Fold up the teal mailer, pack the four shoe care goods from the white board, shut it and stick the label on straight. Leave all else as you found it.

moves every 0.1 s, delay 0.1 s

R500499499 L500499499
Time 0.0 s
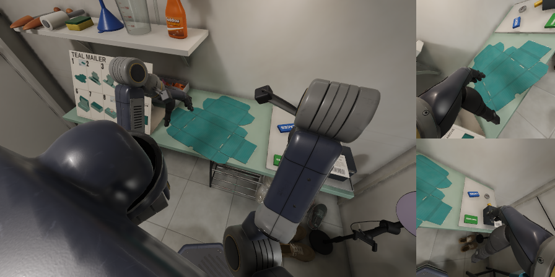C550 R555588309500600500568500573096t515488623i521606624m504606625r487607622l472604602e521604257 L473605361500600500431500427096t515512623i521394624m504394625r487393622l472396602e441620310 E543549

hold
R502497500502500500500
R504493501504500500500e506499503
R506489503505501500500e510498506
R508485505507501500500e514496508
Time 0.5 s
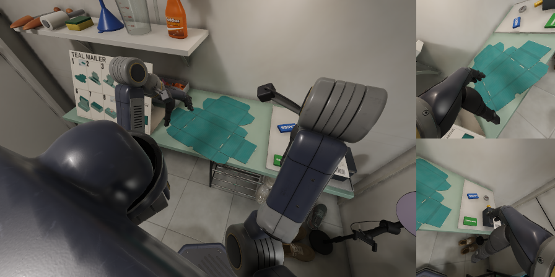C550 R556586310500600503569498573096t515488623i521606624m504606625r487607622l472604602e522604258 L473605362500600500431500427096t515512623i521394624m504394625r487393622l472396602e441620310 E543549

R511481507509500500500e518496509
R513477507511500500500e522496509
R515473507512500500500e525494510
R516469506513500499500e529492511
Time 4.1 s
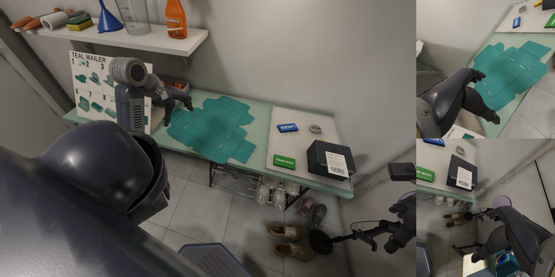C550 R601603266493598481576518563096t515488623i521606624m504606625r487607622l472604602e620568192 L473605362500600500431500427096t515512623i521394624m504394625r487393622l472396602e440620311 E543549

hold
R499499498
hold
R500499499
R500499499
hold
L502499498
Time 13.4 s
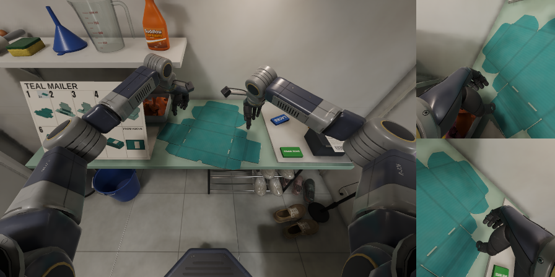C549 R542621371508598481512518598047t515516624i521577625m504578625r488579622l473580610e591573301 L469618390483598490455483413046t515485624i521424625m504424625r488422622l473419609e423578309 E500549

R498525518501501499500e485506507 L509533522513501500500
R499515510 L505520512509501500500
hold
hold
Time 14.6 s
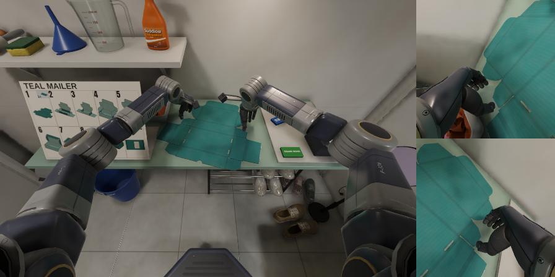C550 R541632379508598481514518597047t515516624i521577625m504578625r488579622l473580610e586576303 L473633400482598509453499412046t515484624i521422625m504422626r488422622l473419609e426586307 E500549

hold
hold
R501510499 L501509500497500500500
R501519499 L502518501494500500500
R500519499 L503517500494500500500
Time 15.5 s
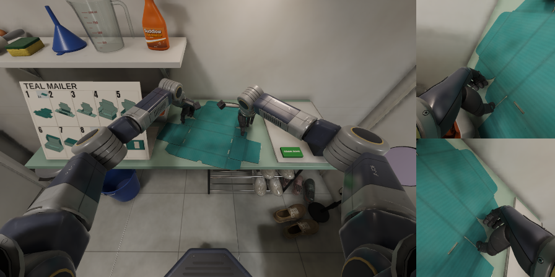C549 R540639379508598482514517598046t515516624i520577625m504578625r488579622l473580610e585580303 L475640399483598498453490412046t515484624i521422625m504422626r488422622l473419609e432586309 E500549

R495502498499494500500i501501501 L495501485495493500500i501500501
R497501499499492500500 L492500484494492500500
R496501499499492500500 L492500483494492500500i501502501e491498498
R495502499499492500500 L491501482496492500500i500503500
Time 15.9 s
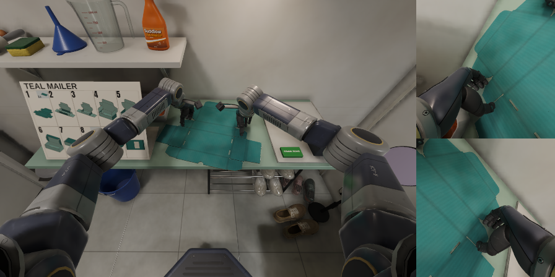C549 R538639379510598482505517598046t515516624i521576625m504578625r488579622l473580610e585581303 L473639393484598490462485409048t515484624i521420626m504422626r488422622l473419609e430586309 E500549

R494502498499492501500i501503500 L492501481498492500500i500503500
R494502498499492501500 L492501481499492500500
R495502498500491500500 L493501481499492501500i500502500
R495501498500491500500i501504501e500498501 L494501481499492501500
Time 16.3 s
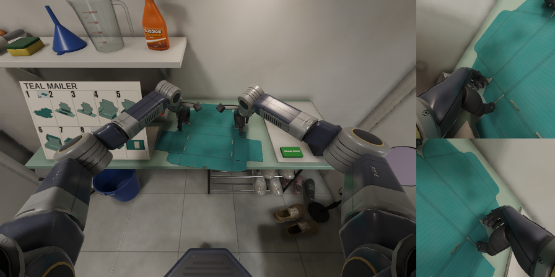C549 R537639379511598483495517598046t515516624i521576625m504578625r488579622l473580610e585581303 L471639386486598487471483406047t515484624i521422626m504422626r488422622l473419609e423588306 E500549

R496501498499493500500 L495500481499493500500
R497501498499496500500 L496500487499496500500
Li500501499
hold
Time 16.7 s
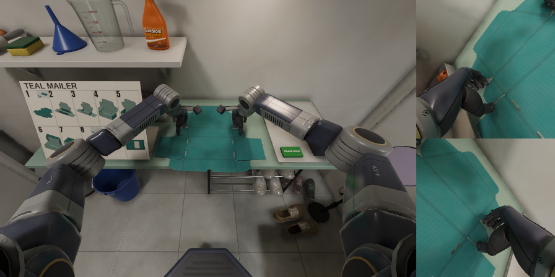C549 R535639379513598485486517598047t515516624i521578626m504578625r488579622l473580610e586580303 L469639380487598485480483403046t515484624i521423626m504422626r488422622l473419609e418590303 E500549

Ri501503500
hold
Li499499500
hold
B498500500
B496500500
Li501499501 B495500500
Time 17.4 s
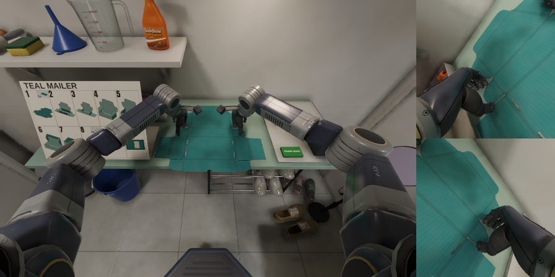C549 R535639379513598485486517598047t515516624i521578625m504578625r488579622l473580610e586580302 L469639379486598485480482404046t515484624i520423625m504422626r488422622l473419609e418590303 E500549

R499502498499499500500i501501500 B494500499
R499502498i501499500 B492500499
Ri501497500 B491500499
Ri500496500 Li500501500 B490500499
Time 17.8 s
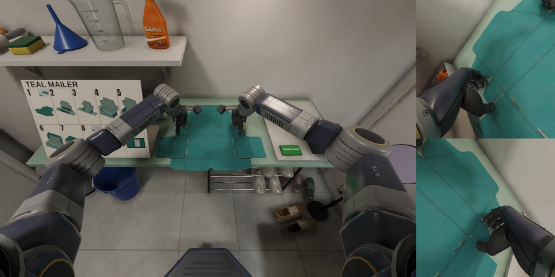C550 R535639379513598485485517597049t515516624i522582625m504578625r488579622l473580610e586580302 L469639379487598485480482403047t515484624i521421626m504422626r488422622l473419609e418590303 E500549

Ri500496500 B490500498
Ri499496500 Li500501500 B490500499
B490500499
Ri499497500 B491500499
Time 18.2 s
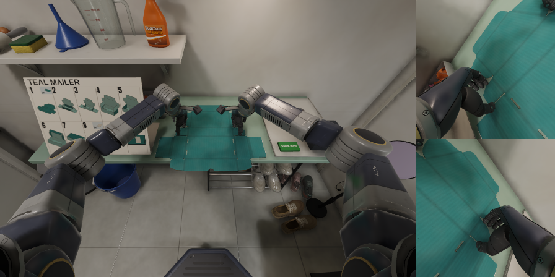C549 R535639379513598485485517597048t515516624i522579625m504578625r488579622l473580610e586580303 L469639379487598485480482404047t515484624i521422626m504422626r488422622l473419609e418590303 E500549

B492501499
Ri500498500 B493501499
B495500499
B497500499
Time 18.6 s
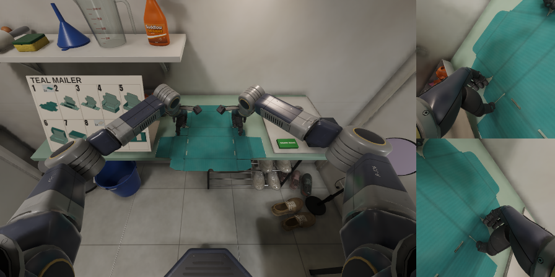C549 R535639379513598485485517597047t515516624i521577625m504578625r488579622l473580610e586580303 L469639380487598485480482404046t515484624i521422626m504422626r488422622l473419609e418590303 E500549

hold
Li500501499
hold
hold
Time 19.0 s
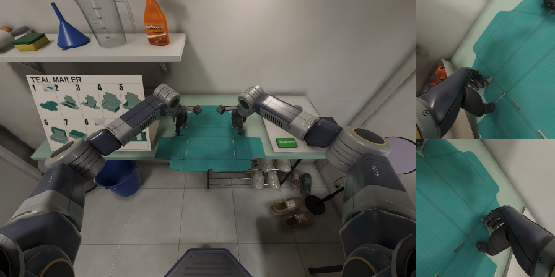C549 R535639379513598485485517597046t515516624i521576625m504578625r488579622l473580610e586580303 L469639380487598485480482404046t515484624i521423625m504422626r488422622l473419609e418590303 E500549

Ri500501500
Li500499500
Li500499501
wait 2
Ri500501501
R500499499500500500500
R499500497 L499500497
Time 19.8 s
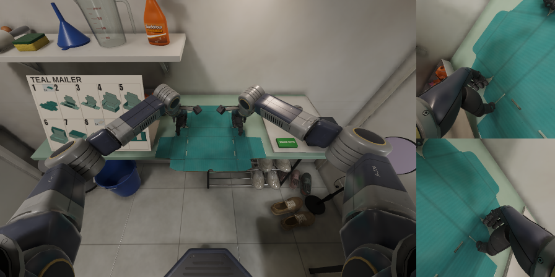C549 R535639379513598485485517597046t515516624i521577625m504578625r488579622l473580610e586580303 L469639379487598485480482404046t515484624i521423626m504422626r488422622l473419609e418590303 E500549

R498502493500499500500i501502500 L497501493500498500500
R498502492 L497502492i500499500
R498503494499499500500 L498502495
hold
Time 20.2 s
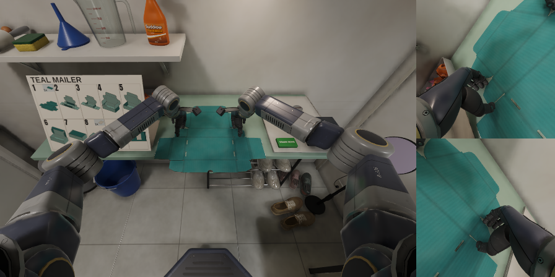C549 R534639377513598486484516597048t515516624i521579626m504578625r488579622l473580610e587581302 L468639378487598485482483403047t515484624i521421626m504422626r488422622l473419609e416591302 E500549

Li500501500
R500502498t500499501i501500500m500502501r500501500l500501500 Lt500501500i501500500m500499500r500499500l500499500
R503493499499499501500t500492501i501508500m500508501r500508500l500505500 L501494497501500500500t500510500i501491500m500491500r500491500l500491500
R509480501498499503500t500493500i501509499 L503481495502500500500t500518500i501480499m500482499r500483500l500488499
R518474502497499509500i500507500r500506500 L514478489505499499500t500524500i500477500m500477500r500478500l500484496
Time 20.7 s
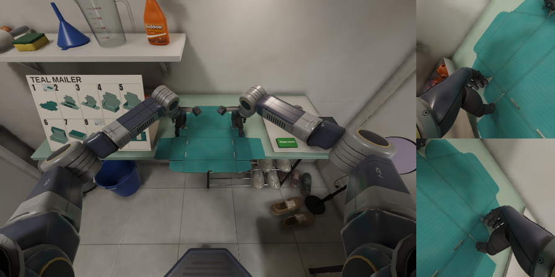C550 R535638377512598485483517597052t515514625i522580626m504580626r488580622l473582610e587581302 L468638377487598486482484403051t515486624i522420626m504420626r488420622l472417609e416591302 E500549

R525479500496499515500i499501500l500503500 L530487479509498497500t500526496i499475495m500478498r500474496l500482491
R529486498495498517500e520506485 L540495473512498496500t499520494i499480492m500481496l500480488e502511496
R528490497495498518500e516508486 L541495473512498496500t499516493m500485494r500487495
R526490498495499518500e511510488 L541495472512498496500t500509495i500491495m500489495r500491496
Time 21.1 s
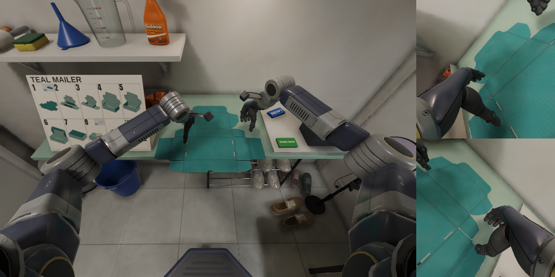C549 R545629377491597479477519595062t515509624i521586625m504585626r488586622l472588610e595581297 L481632369492600501484499401096t515517621i521390622m504391623r487389619l473393601e415593300 E500549

R525490499495499518500e506509492 L542495470512498496500i500493495r500494497l499494496
R521491499494501517500 L541495470512498496500i500494496
R515493498492504516500 L540495472512498496500i500494496
R510496499490507515500 L540497472512498496500t500499500
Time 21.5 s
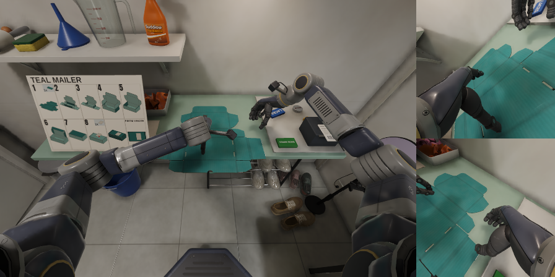C549 R553625376468591472472519594062t515509624i521586625m504585626r488586622l472588610e599585292 L497630358497599517488516402096t515524617i521385620m504383619r487382615l472386595e421598300 E500549

R505498500489509513500 L539499471512498496500i501496497e529510504
R502500501489509511500 L530507476509498497500i501496497e523509501
R500500501489510510500 L516519486505499498500i501496497e512511496
R498501501488511510500 L505523494t500501500i500496497e503510494
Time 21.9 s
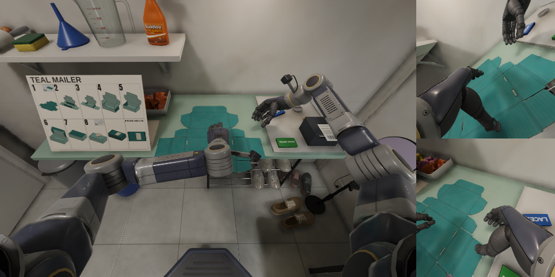C549 R555624377445575464479530593062t515509624i521586625m504585626r488586622l472588610e597586293 L514631347502594534492534406096t515523617i521385620m504383619r487382615l472385595e432603301 E500549

R497502502488511510500 L499519498i500496497
R496501502488510510500 L498514499i500496497
R497501501488511509500 L499514499i500496497
R497502501488511508500 L499510499t499500500i500496497
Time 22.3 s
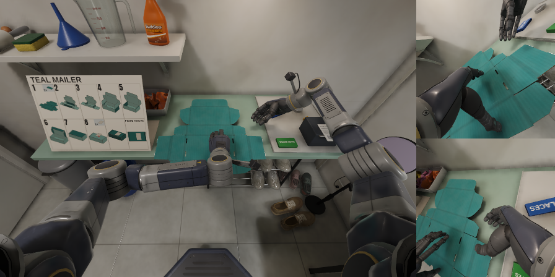C549 R554624378428558462489545589062t515509624i521586625m504585626r488586622l472588610e594586295 L515639346502594534492534406096t515523617i521384620m504383619r487382615l472385595e433606299 E500549

R496503501488511508500 L499505499t499500499i500496497
R496504501488511509500 Lt499500499i500496497
R496504502488511509500 Li500497497
R496503502488511508500 Li500497497
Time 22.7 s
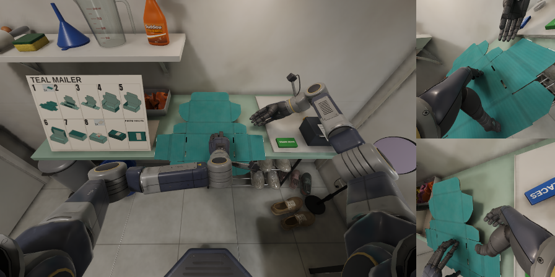C549 R552625379415541466496559580062t515509624i521586625m504585626r488586622l472588610e591588296 L515641346503594534492534406096t515523617i521384620m504382619r487382615l472385595e433608298 E500549

R497503502488511508500 Lt501500500i501497497
R497503502487512509500 Lt502500500i501496497m500501500
R496503502487512509500 Li501496497
R496503502488511508500 Lt502500500i500496497
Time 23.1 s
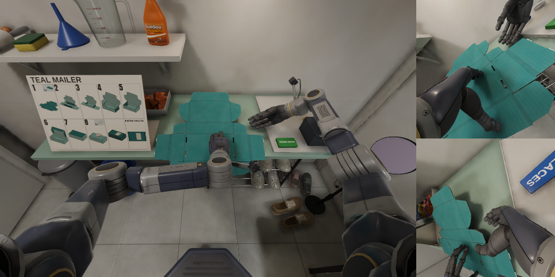C549 R551626381407525474500572570062t515509624i521586625m504585626r488586622l472588610e589590297 L515641346502594534492534406096t515523616i521384620m504382619r487382615l472385595e433608298 E500549

R496503502488511508500 Lt502500500i500497497
R489503502488510507500 Lt501500500i500497497
R478502502487508505500e495503501 Li500497497
R468501502489506504500e494503502 Li500496497
